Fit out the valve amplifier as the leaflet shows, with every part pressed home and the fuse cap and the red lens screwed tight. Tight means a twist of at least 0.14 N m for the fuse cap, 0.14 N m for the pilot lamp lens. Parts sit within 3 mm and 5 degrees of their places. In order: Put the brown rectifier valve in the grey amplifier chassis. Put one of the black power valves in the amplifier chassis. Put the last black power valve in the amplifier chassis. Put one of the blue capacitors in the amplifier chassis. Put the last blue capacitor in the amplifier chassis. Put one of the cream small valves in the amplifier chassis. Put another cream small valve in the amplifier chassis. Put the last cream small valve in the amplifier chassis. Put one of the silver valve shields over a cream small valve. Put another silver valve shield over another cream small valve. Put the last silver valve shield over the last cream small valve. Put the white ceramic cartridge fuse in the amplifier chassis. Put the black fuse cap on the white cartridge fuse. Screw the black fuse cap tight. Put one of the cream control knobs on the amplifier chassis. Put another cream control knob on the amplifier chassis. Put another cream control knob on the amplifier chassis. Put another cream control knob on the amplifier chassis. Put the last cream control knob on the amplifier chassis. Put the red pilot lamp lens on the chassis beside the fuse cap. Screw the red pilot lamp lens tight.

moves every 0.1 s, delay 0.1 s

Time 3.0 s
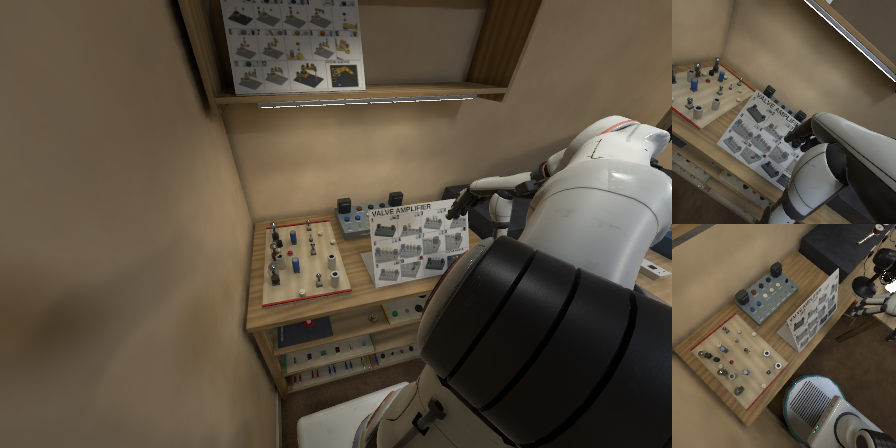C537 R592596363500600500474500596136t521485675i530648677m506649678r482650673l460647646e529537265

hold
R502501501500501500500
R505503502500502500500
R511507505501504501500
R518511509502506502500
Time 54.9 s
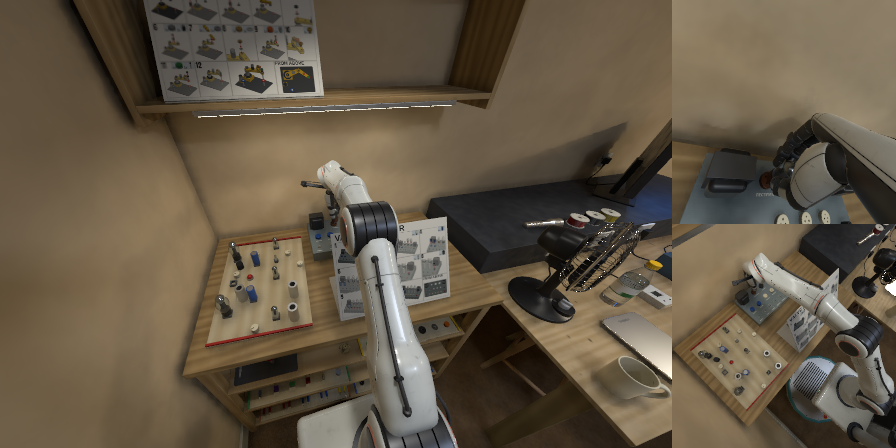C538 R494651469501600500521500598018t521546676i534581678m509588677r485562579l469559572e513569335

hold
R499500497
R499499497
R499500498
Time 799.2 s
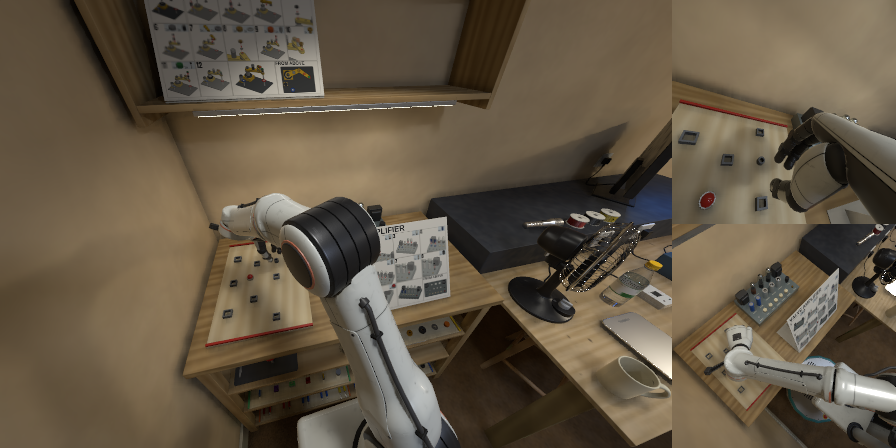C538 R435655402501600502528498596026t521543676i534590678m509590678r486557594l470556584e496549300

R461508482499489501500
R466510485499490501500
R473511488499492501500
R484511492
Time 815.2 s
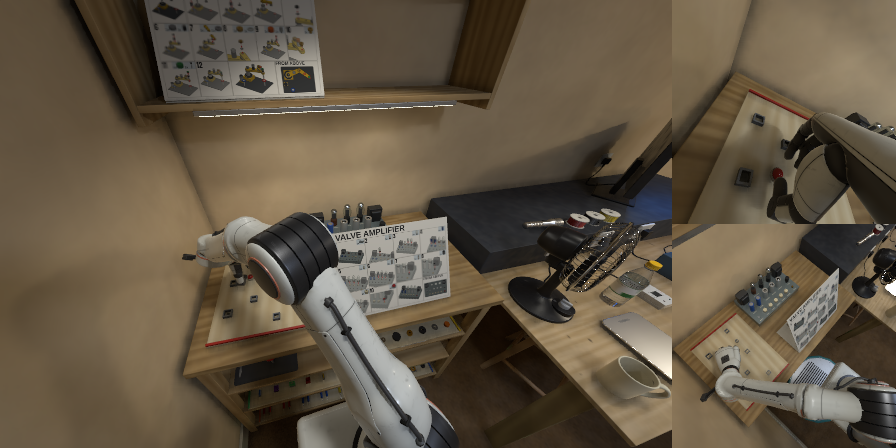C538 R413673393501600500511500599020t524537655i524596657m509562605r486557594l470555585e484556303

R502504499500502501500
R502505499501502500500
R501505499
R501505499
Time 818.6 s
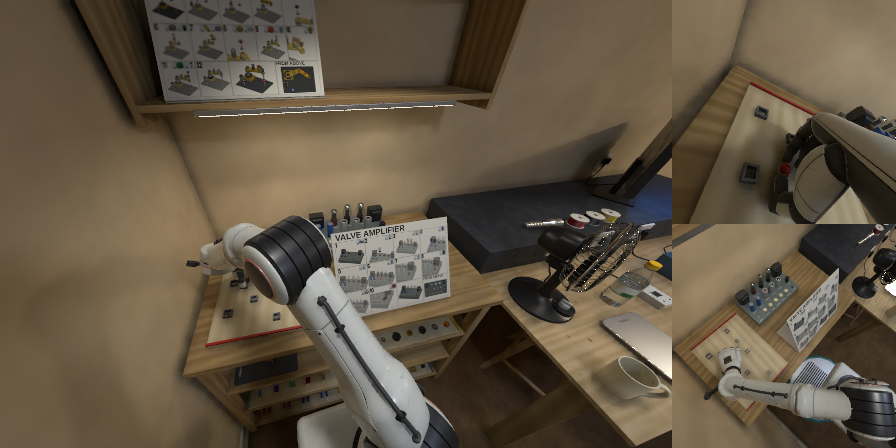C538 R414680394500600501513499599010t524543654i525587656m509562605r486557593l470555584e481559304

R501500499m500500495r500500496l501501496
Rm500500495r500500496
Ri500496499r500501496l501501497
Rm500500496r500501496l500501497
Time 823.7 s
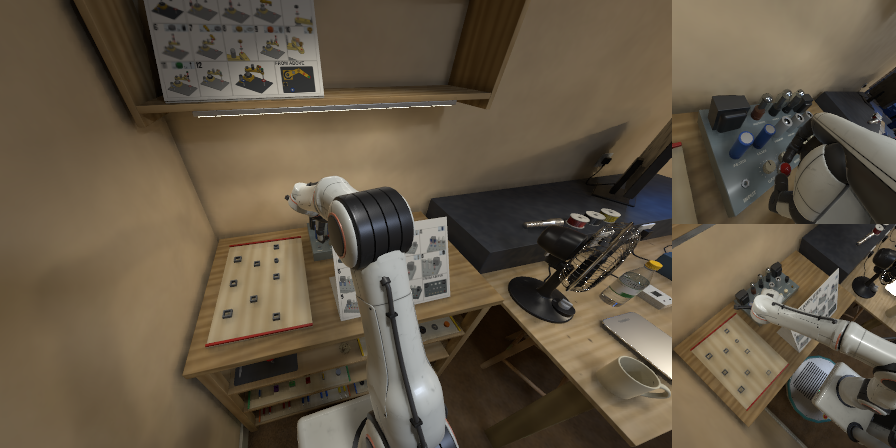C538 R495654426500600500570500571010t525544655i525586656m509564589r485560580l469559572e510549310

R537500509
R538499509
R538499509
R538498509
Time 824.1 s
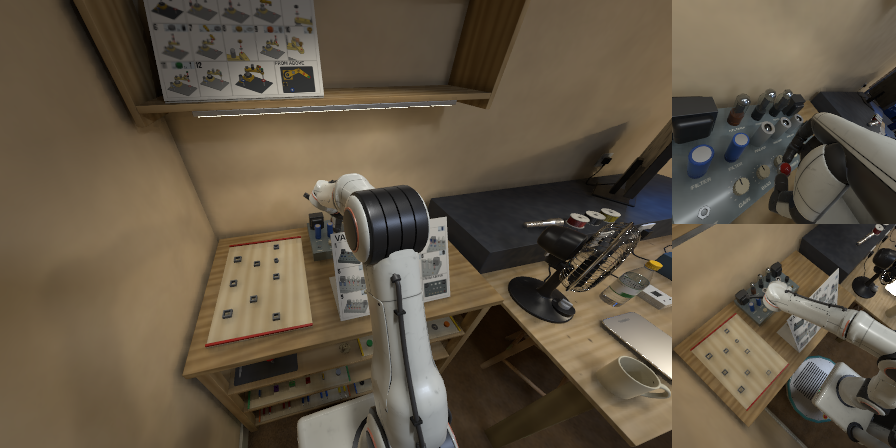C538 R511654431500600500570500571010t525544655i525586656m509564589r485560580l469559572e515549311

R538499510
R538498510
R539498509
R539499509
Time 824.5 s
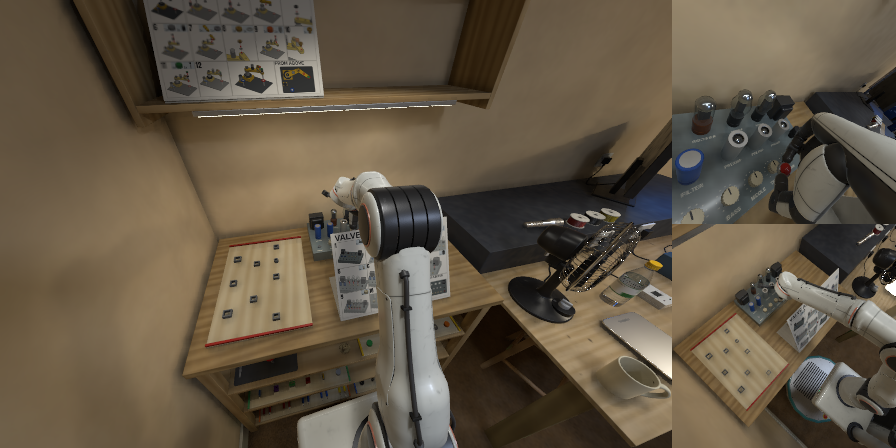C538 R527654435500600500570500571010t525544655i525586656m509564589r485560580l469559572e520549313

R537500510
R536502511
R535505510501499499500
R534509510
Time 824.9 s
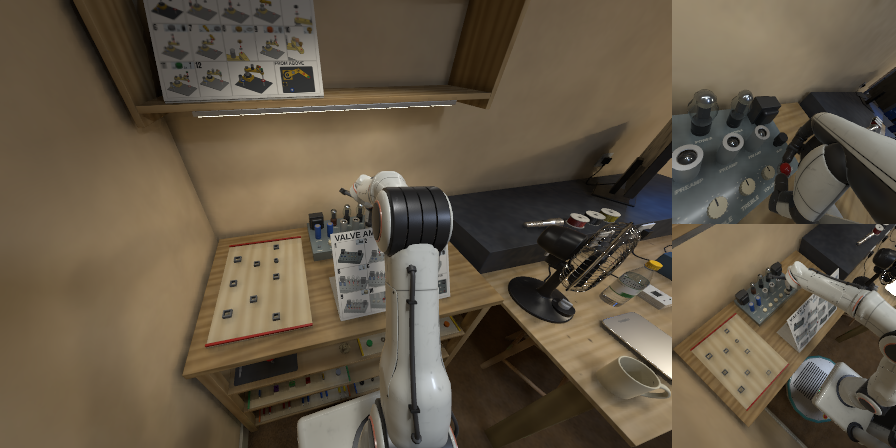C538 R542655441500600499570501571010t525544655i525586656m509564589r485560580l469559572e524551317

R531512509
R523517507
R514519504
R505516501
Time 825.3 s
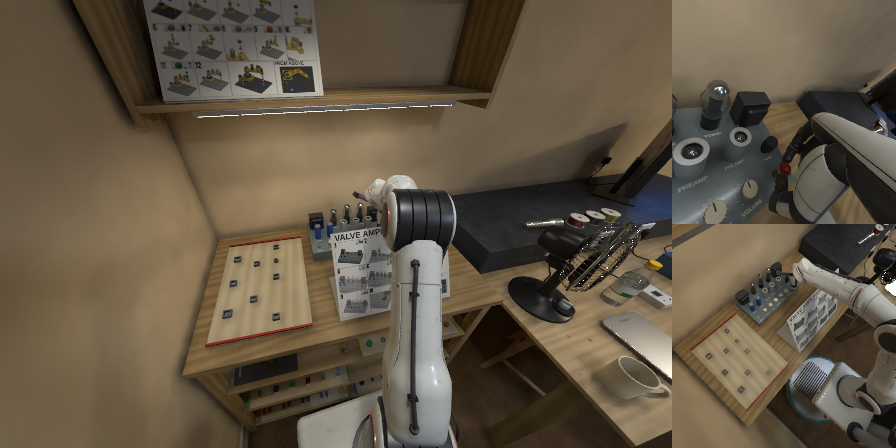C538 R553660445500600500569500572010t525544655i525586656m509564589r485560580l469559572e529555322

R501511499
R500504499
hold
hold
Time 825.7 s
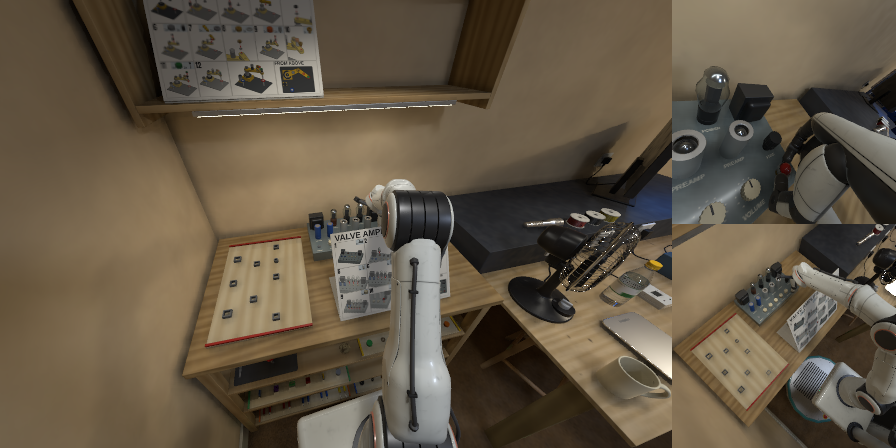C538 R555666445500600500570500572010t525544655i525586656m509564589r485560580l469559572e530557324

hold
R500499499500499500500
hold
R500499499
hold
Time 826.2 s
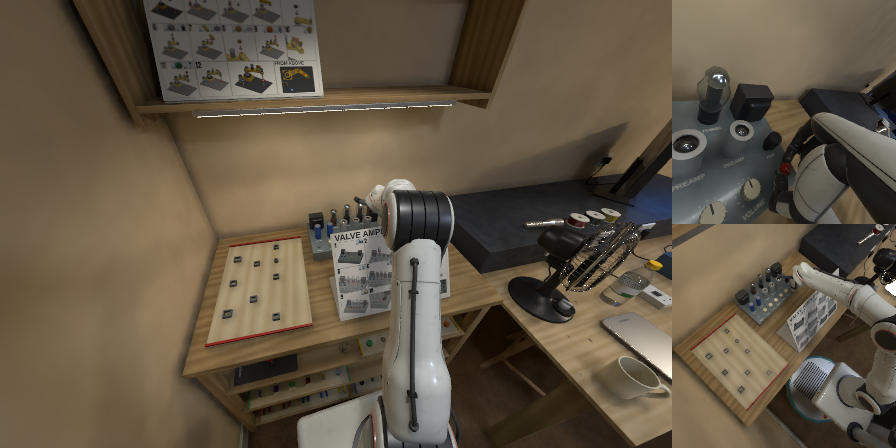C538 R554666445501600500569499572010t525544655i525586656m509564589r485560580l469559572e530557324

hold
hold
R499499499
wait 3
R500500498
R499501498
R499501498
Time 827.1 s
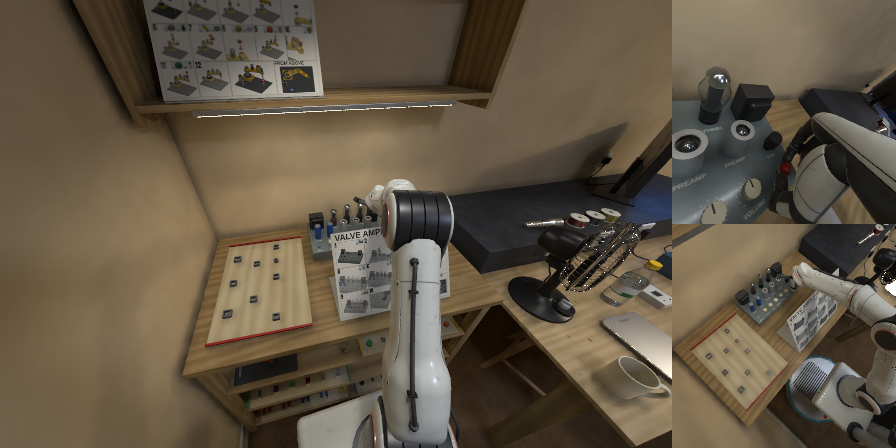C538 R554666445501600500569499572010t525544655i525586656m509564589r485560580l469559572e530557324

R500501499
R500501499
hold
R500500499
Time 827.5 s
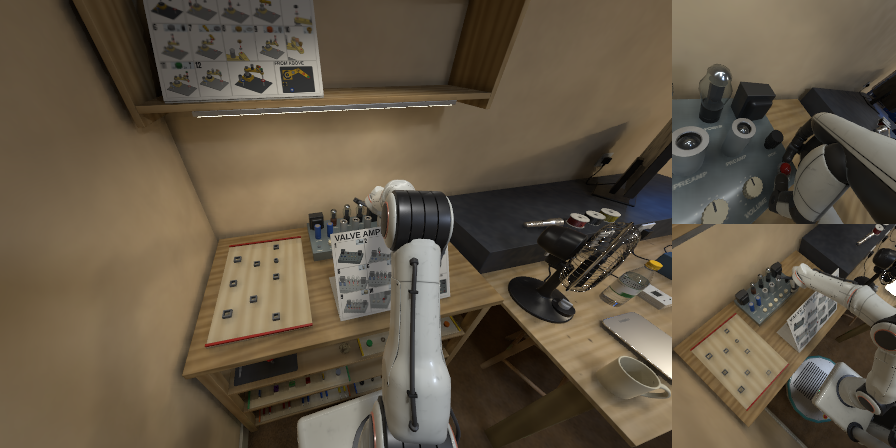C538 R554667445501600500569499572010t525544655i525586656m509564589r485560580l469559572e530557324

R500501499
hold
R500501499
R500499499
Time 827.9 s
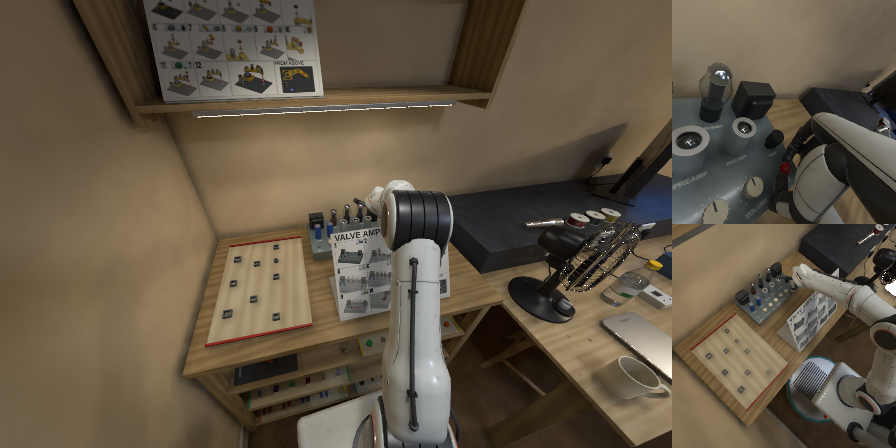C538 R554667445501600500569499572009t525544654i525586656m509564589r485560580l469559572e530557324

Rt500504498i501495498r500501499l500501500
hold
hold
hold
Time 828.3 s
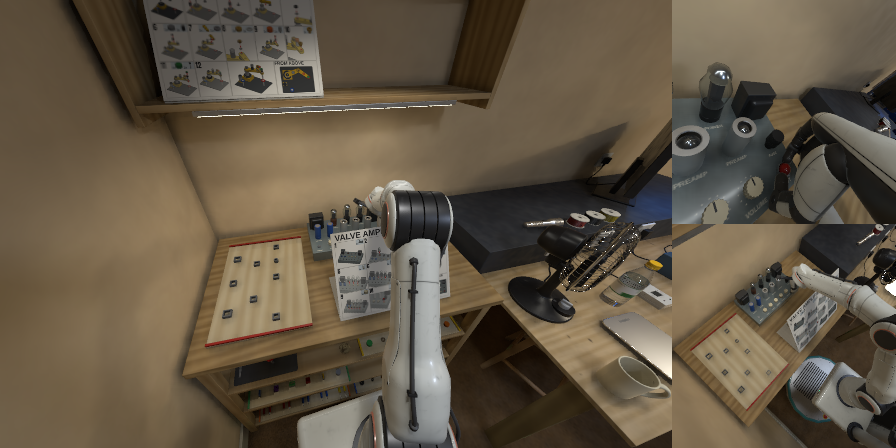C538 R554667445501600500569500572009t525545654i525586656m509564589r486561579l469560572e530557325

hold
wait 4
R500500498
hold
hold
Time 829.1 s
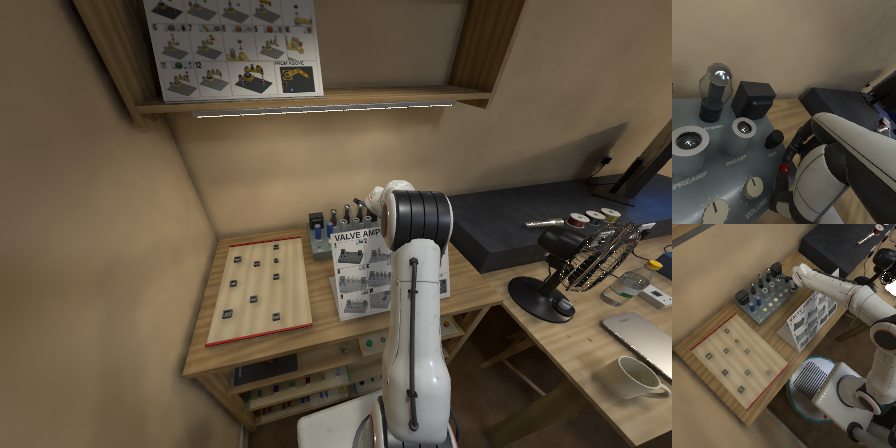C538 R554667445501600500569500572009t525545654i525586656m509564589r486561579l469560572e530557324

Rt500502499i500498499m500500502r500500501l500500501
Rt500496500i500504500m500500503r500499503l500499502
R500500499t498495500i501505500m500499504l501499503
Rt494496500i506503500m500499504r500499503l501499503
Rt489501500i511499500r500499503
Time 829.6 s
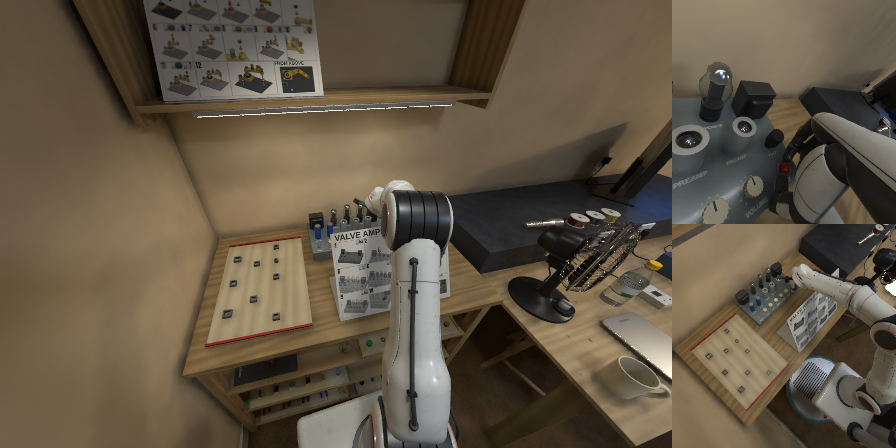C538 R554667445500600500569500572011t525543654i525588656m509563592r486560581l468559573e530557324

Rt486505500i513495500m500500503l500500502
Rt490506500i510494500r500500502
Rt496506500i503494500r500500502l501500502
Rt503507499i498493498m500500501
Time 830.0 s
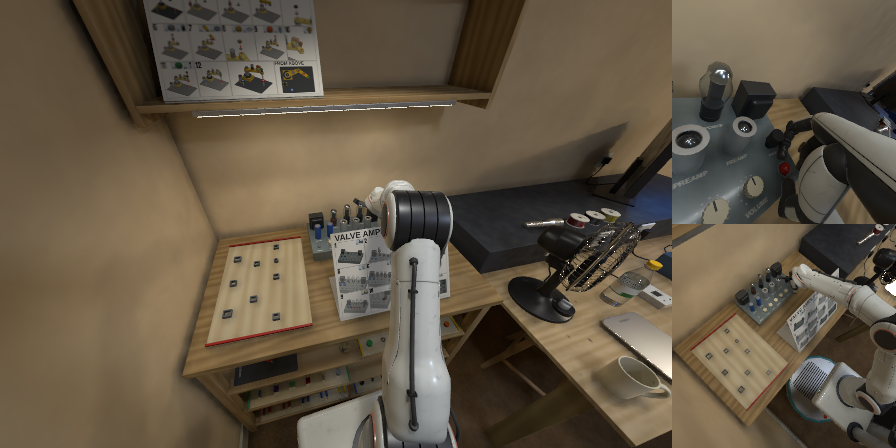C538 R554668445501600500569500572008t510545654i540586656m509563596r486559585l469559577e530557325

Rt505508499i495491498m500500501
Rt505505499m500500502r500500501
Rt505504499i496496498
Rt507503499i496497498
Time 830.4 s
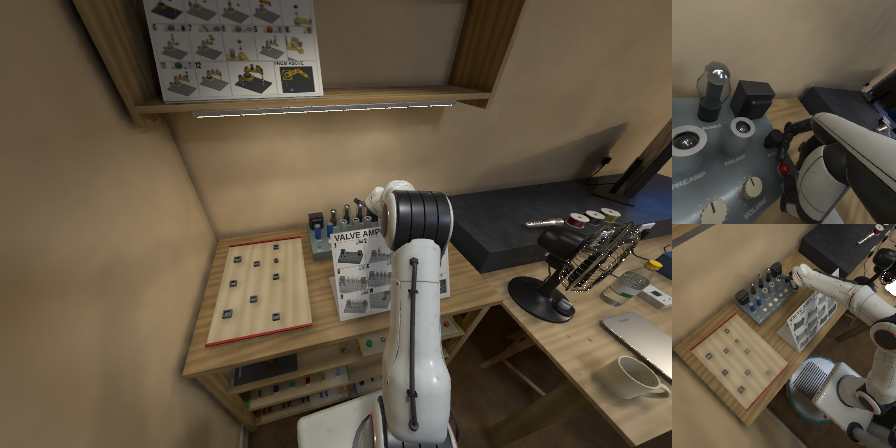C538 R554667445500600500569500572001t510550654i538581657m509563598r486559587l469559578e530557325

Rt508503498i495497497l500499501
Rt509502498i494497497
Rt510503498i494497497
Rt510503498i494496498
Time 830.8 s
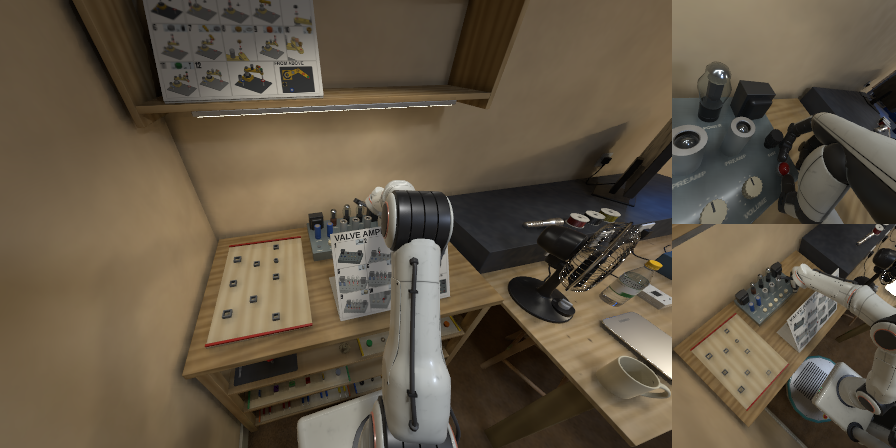C538 R554667445500600500569500572005t514547654i534584657m509563599r486559587l469558579e530557325

Rt509504498i495495498r500500501
Rt508505498i496495498
Rt504499500i498501499
Rt502496500i499504499m500500501
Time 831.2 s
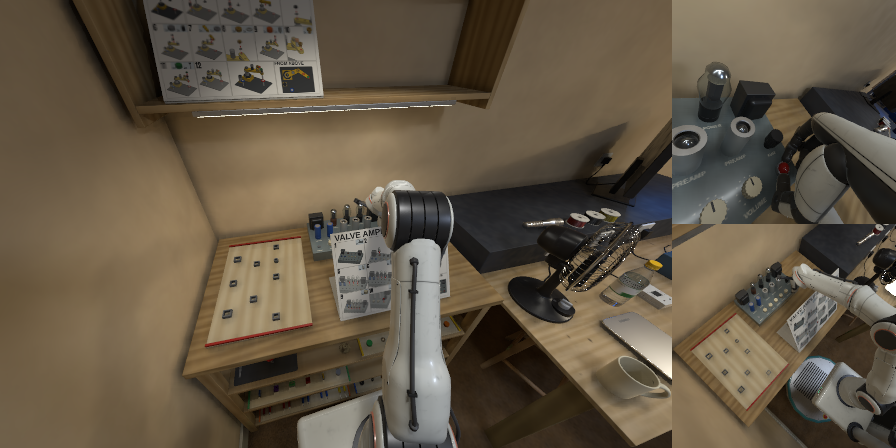C538 R554667445500600500569500572008t522545654i526586657m509563599r486559588l469558579e530557325

Rt501495500i500504499
Rt497496500i504502500
Rt491500500i509500500
Rt487504500i513496500
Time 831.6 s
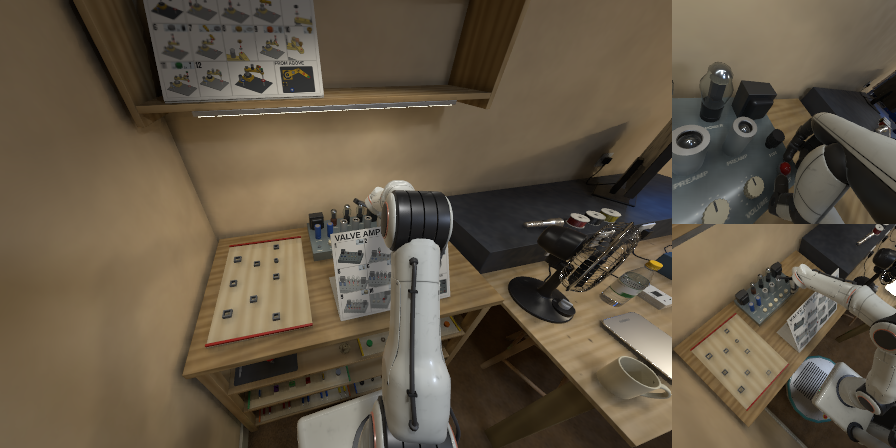C538 R555668444500600500569500572014t523541654i526590656m509563600r486559588l469558579e531557324

Rt488506500i512494500
Rt493506500i506494500
Rt500507499i500493499
Rt504508499i495492498
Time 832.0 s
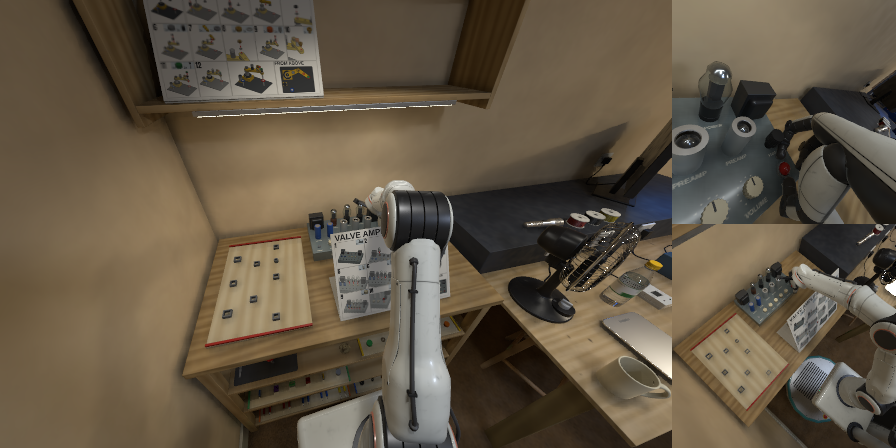C538 R555668445501600500569500572007t509546654i541585657m509563600r486559588l469558579e530557324

Rt506506499i495492498
Ri496495498
Rt506503499i496496498
Rt508502498i496497497
